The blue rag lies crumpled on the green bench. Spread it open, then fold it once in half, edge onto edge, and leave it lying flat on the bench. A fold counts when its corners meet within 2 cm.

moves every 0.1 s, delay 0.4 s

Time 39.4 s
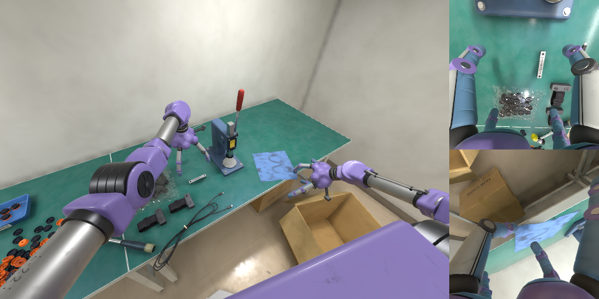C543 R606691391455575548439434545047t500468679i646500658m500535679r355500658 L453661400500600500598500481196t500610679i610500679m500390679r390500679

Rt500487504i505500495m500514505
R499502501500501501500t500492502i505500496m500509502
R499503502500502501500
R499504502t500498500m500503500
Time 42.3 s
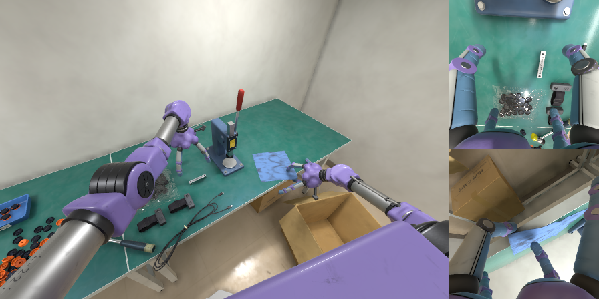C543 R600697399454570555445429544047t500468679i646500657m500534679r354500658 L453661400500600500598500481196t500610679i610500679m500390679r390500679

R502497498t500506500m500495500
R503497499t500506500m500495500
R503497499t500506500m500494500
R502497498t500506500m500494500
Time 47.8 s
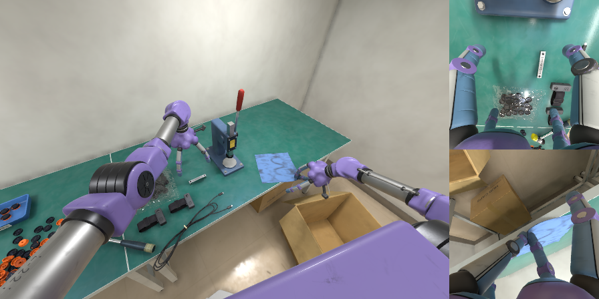C543 R606692391464583543438444555000t500499680i616500677m510509680r384500677 L453661400500600500598500481196t500610679i610500679m500390679r390500679

R501481499492503495500t500527480m484460465
R498471504495505497500t500508493m486486488
R497467509497507498500m486487489
R496468512497509499500
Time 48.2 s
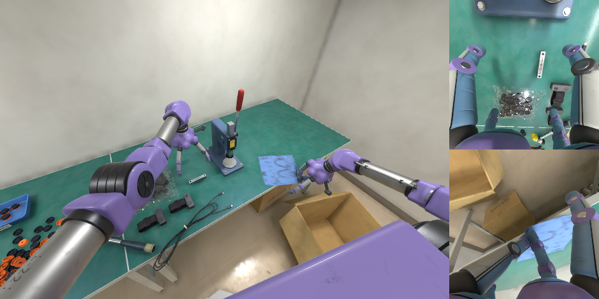C543 R609690388474592530433460563000t500514671i616500677m517493669r384500677 L453661400500600500598500481196t500610679i610500679m500390679r390500679

R496473516498510499500t500476515i501500499m485523517r499500499
R496479518498511499500t500471514i513500493r486500493
R497484519498512500500i521500488r479500488
R498487520498513500500t500481508i522500486m486515510r478500487
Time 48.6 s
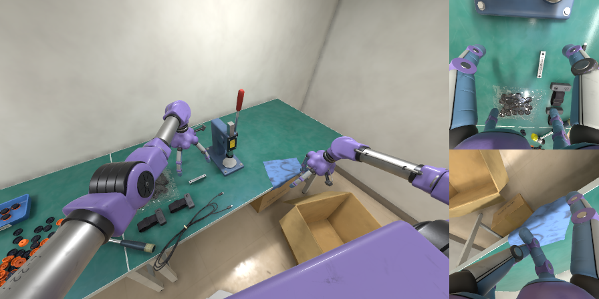C543 R608678390481595526437468571000t500523665i616500677m515484662r384500677 L453661400500600500598500481196t500610679i610500679m500390679r390500679

R498490520499513499500t500491505i511500493m487507506r490500493
R497492520499512499500t500492505i495500503r504500503
R498495520499512499500t500490506i493500505m488511507r505500503
R498497520499512499500t500488507i498500501m488514508r502500501
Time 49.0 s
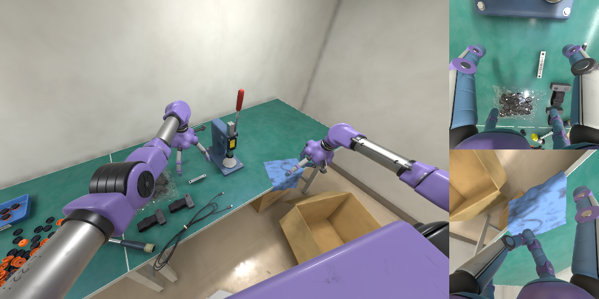C543 R607669397486596525451471582000t500506672i631500669m514494670r369500669 L453661400500600500598500481196t500610679i610500679m500390679r390500679

R499498520499513499500i507500495r494500496
R499499520499512499500t500489506i508500494m489512508r492500494
R499500517499511499500i505500496m489512508r496500497
R499500513500509500500i501500499m490512507r498500498
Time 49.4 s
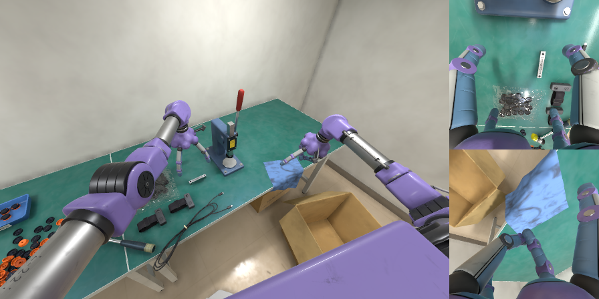C543 R607666406491596525466473590000t500505672i632500669m514493670r367500668 L453661400500600500598500481196t500610679i610500679m500390679r390500679

R500500508i498500501r497500497
R500501503500501499500i497500503r496500497
R500501500i496500503m491512507r497500498
Ri495500503
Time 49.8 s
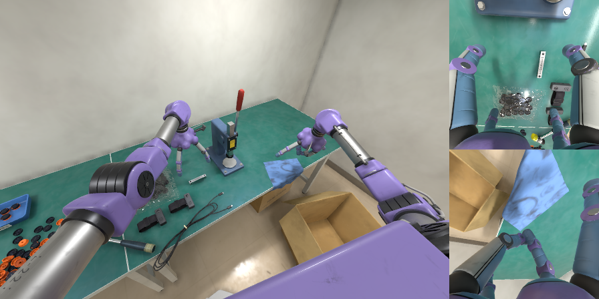C543 R606665414495597524482475595000t500505672i639500663m514494669r364500666 L453661400500600500598500481196t500610679i610500679m500390679r390500679

Rt500489506i497500502m492512507r499500499
Ri498500501
Ri499500501r501500500
Ri498500501r502500502
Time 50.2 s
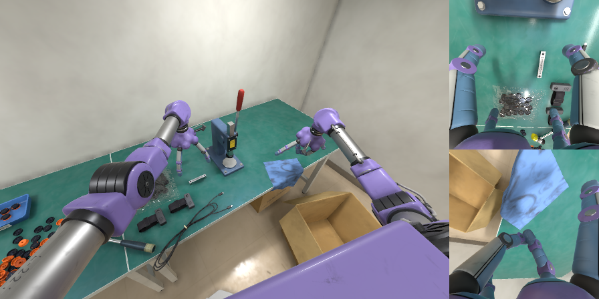C543 R606665415496597524484475596000t500503673i635500666m514495669r362500664 L453661400500600500598500481196t500610679i610500679m500390679r390500679

Ri499500501r504500503
Rm492510506r505500503
Rt500492504r502500501
Rr502500501
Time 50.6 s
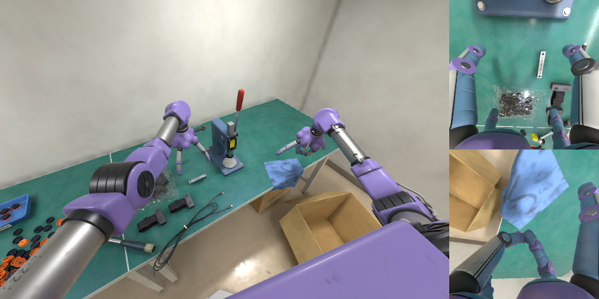C543 R606665415496597525484475596000t500501673i633500668m514497669r362500665 L453661400500600500598500481196t500610679i610500679m500390679r390500679

Rr502500501
Rt500492505
Rr501500501
Rt500492504m495510507
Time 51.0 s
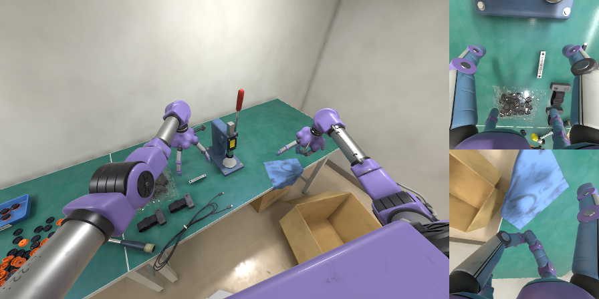C543 R606665415496597525484475596000t500501673i632500668m514497669r367500668 L453661400500600500598500481196t500610679i610500679m500390679r390500679

R499501500500498500500t500487506i501500499m495516509r498500499
R498502500499495500500t500465509i507500495m495537512r493500495
R497504500499491500500t500445506i513500490m495557508r488500491
R496505500498488500500t500454501i513500490m494552502r488500490
R496505500498486499500t500471498m494536498
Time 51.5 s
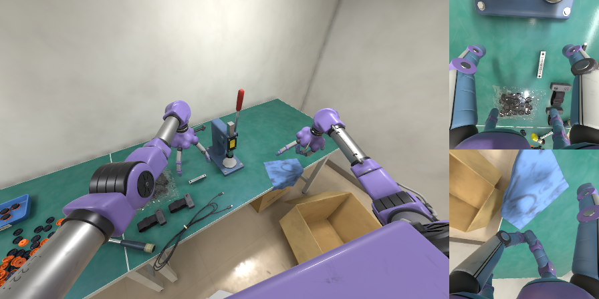C543 R606665415496597525484475596000t500499674i632500668m515499670r368500668 L453661400500600500598500481196t500610679i610500679m500390679r390500679

R495505500498484499500t500488497i503500497m495516498
R494507499497484499500m497505499
R494506499497484499500t500499499m498501500
R495507500498484498500m498500500
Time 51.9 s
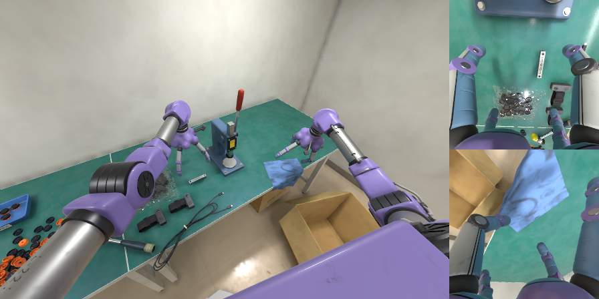C543 R605667415493597522470477593091t500443682i645500659m507554680r357500660 L453661400500600500598500481196t500610679i610500679m500390679r390500679

R495507500498484498500
R495507500498484498500m499499501
R494507499498484498500t500501500
R494506499498484498500m499499500
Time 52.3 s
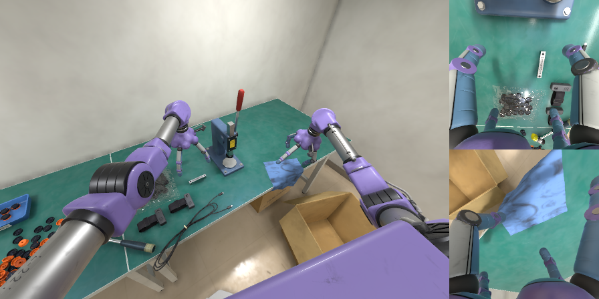C543 R602670414490598516448481583108t500436679i646500658m503564678r354500657 L453661400500600500598500481196t500610679i610500679m500390679r390500679

R495507499498484498500m499499500
R494507500499484498500m499499500
R495508500499485498500t500501499
R494508499499485497500
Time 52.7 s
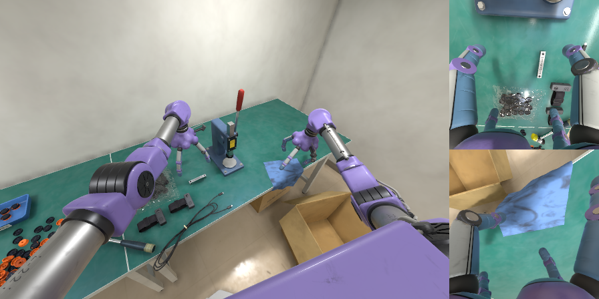C543 R600673414490599511429485568106t500437679i646500657m501563679r354500657 L453661400500600500598500481196t500610679i610500679m500390679r390500679

R494507499499484497500
R494507499499484497500
R494508500499484497500
R494508500499484497500
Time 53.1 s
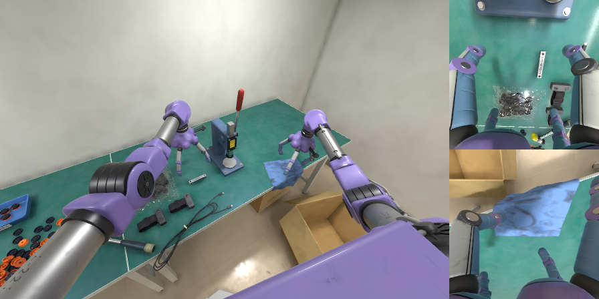C543 R598676414490599506414489550105t500438679i646500657m500562679r354500657 L453661400500600500598500481196t500610679i610500679m500390679r390500679

R494508499499484498500
R494508499499484497500
R494509499500484497500
R494509499500485497500
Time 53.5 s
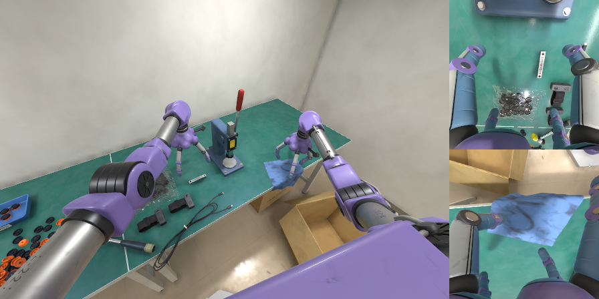C543 R595679413493600502404493527104t500438678i646500657m500562679r354500657 L453661400500600500598500481196t500610679i610500679m500390679r390500679

R495508499500486497500
R494507499500487498500
R495506499500489498500
R498504499500493499500
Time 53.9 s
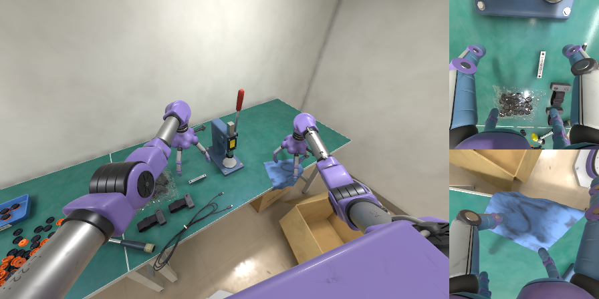C543 R593683413497600500400497503104t500438678i646500657m500562679r354500657 L453661400500600500598500481196t500610679i610500679m500390679r390500679

hold
R500501500
hold
hold
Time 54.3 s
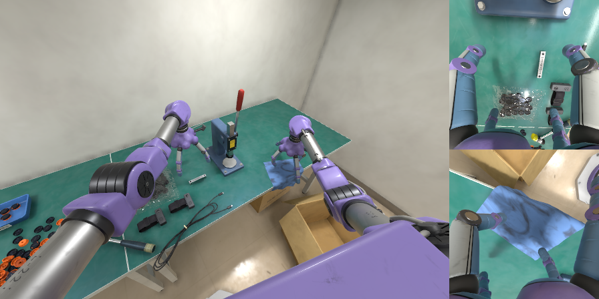C543 R591686412500600500401500485104t500438678i646500657m500562679r354500657 L453661400500600500598500481196t500610679i610500679m500390679r390500679

R500504500
R500512500
R500516500
R500516500
R500512500501500500500
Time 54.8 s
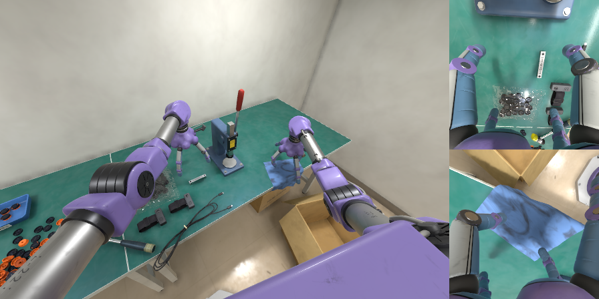C543 R591686412500600500401500484104t500438678i646500657m500562679r354500657 L453661400500600500598500481196t500610679i610500679m500390679r390500679

R500509500
R500506500
hold
R498505504t500500501m498500501
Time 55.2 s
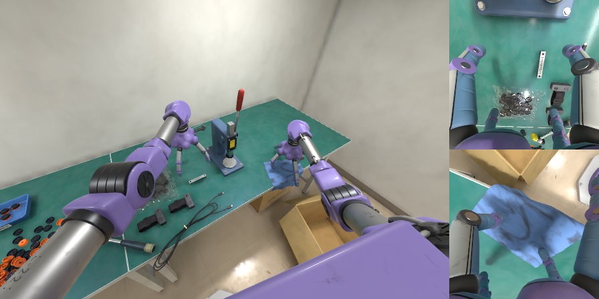C543 R591693412500600500401500484104t500438678i646500657m500562679r354500657 L453661400500600500598500481196t500610679i610500679m500390679r390500679

R493505511500501499500
R489504517501501499500m497500501
R487504519501501500500t500499501
R487504519501502500500m497502501
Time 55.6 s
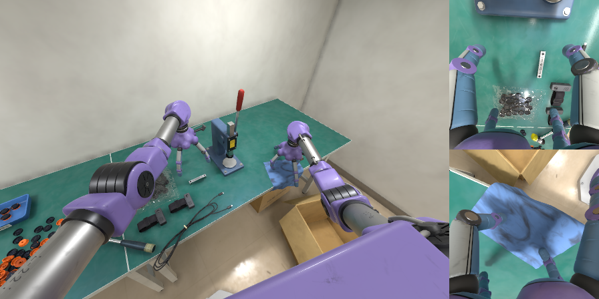C543 R590693413499600500401499484104t500439678i646500657m502562678r354500657 L453661400500600500598500481196t500610679i610500679m500390679r390500679

R486504519
R487504519502501500500m498503501
R487504519502501500500t500501500
R488504518
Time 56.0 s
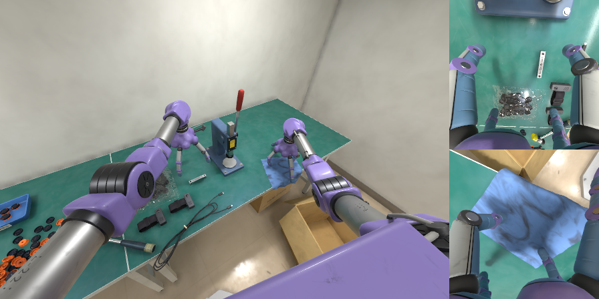C543 R586693420499600501401500485103t500438679i646500657m500560679r354500657 L453661400500600500598500482196t500610679i610500679m500390679r390500679

R488504517501501500500
R492504511m499503501
R496504505t500501499
hold
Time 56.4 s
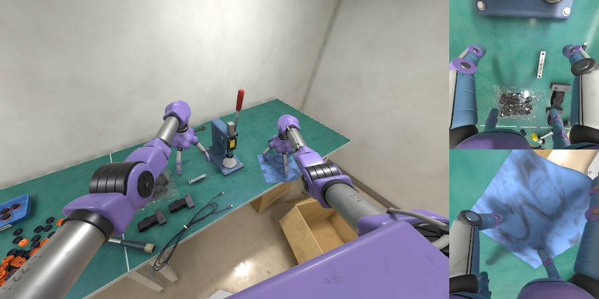C543 R582693427500600503401500487104t500437679i646500657m500561679r354500657 L453661400500600500598500481196t500610679i610500679m500390679r390500679

Rm499503500
hold
hold
Rt500499501m499503501
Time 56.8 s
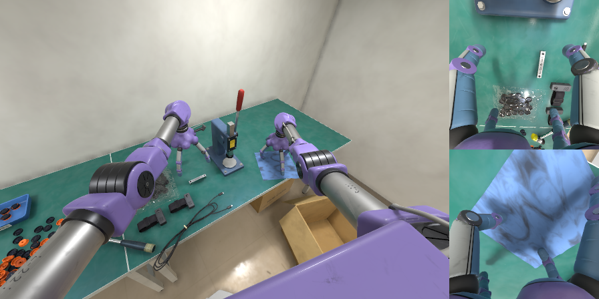C543 R579693433499600503401500488103t500439679i646500657m500561679r354500657 L453661400500600500598500481196t500610679i610500679m500390679r390500679

R500500500500500500500t500500501m499502501
R501495499500501500500t500511501m500489501
R503487497499502501500t500512500m501488500
R509479492499505503500t500513500m501487500
R516474488498507506500t500513500m501487500
R524478482498508510500t500513500m500487500
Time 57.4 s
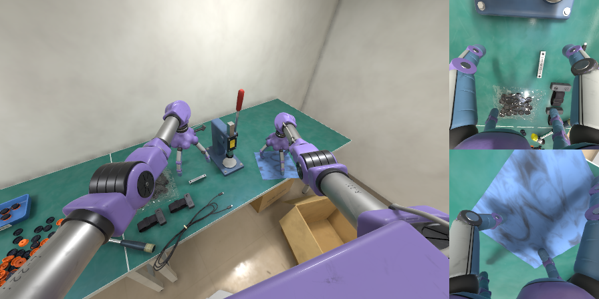C543 R579693433499600504401499488105t500439679i646500657m499563679r354500657 L453661400500600500598500481196t500610679i610500679m500390679r390500679

R531483478498509513500t500506500m500488500
R535489474499509514500t500504499m500493499
R535492473501509515500t500508497i499500501m500490496r501500501
R532495472502509516500t500518493i495500505m500477490r504500504
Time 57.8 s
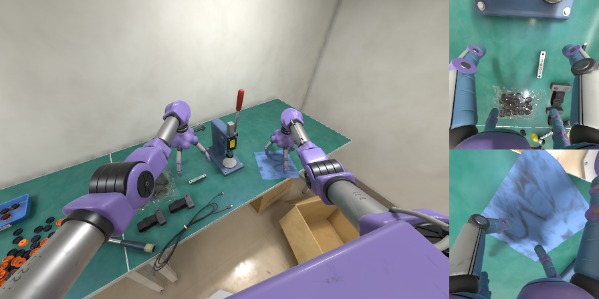C543 R583684429493600502400493496070t500457679i646500657m500547679r354500657 L453661400500600500598500481196t500610679i610500679m500390679r390500679

R528497472502509516500t500499501i501500500m500500501r499500500
R523500473503508515500i501500499r499500499
R519503474504508514500m500512505
R517507474505509513500i502500498
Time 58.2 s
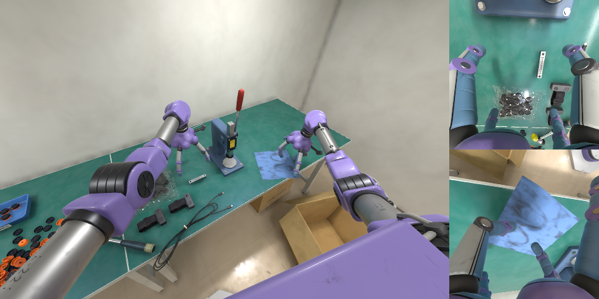C543 R595680419477597505403477507053t500464678i646500657m500536678r354500657 L453661400500600500598500481196t500610679i610500679m500390679r390500679

R515509475506509513500i504500496
R514511476506508513500
R513515477507508513500
R513519481507507512500
